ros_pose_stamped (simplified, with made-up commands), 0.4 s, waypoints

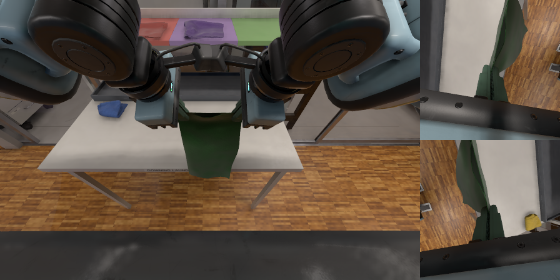R 422 -62 1119, 42 20 -89, 90 0 43, 2. L 422 59 1121, 42 -21 -88, -90 1 -43, 2. Base. Head 0 52. Camera 170 0 1347, 62 0 -78, 0 -100 0
right_pose: {position: {x: 0.4223, y: -0.0617, z: 1.1190}, orientation: {x: 0.672, y: 0.701, z: 0.225, w: 0.083}}
right_gripper: {position: 0.0023}
left_pose: {position: {x: 0.4224, y: 0.0594, z: 1.1207}, orientation: {x: -0.667, y: 0.705, z: -0.229, w: 0.082}}
left_gripper: {position: 0.0023}
base: {forward: 0.0000, left: 0.0000, turn_left: 0.000}
head: {pan: -0.001, tilt: 0.899}

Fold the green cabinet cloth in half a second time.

right_pose: {position: {x: 0.4203, y: -0.0617, z: 1.0730}, orientation: {x: 0.672, y: 0.701, z: 0.224, w: 0.082}}
right_gripper: {position: 0.0009}
left_pose: {position: {x: 0.4224, y: 0.0594, z: 1.0747}, orientation: {x: -0.669, y: 0.705, z: -0.223, w: 0.077}}
left_gripper: {position: 0.0005}
base: {forward: 0.0004, left: 0.0000, turn_left: 0.000}
head: {pan: -0.001, tilt: 0.898}
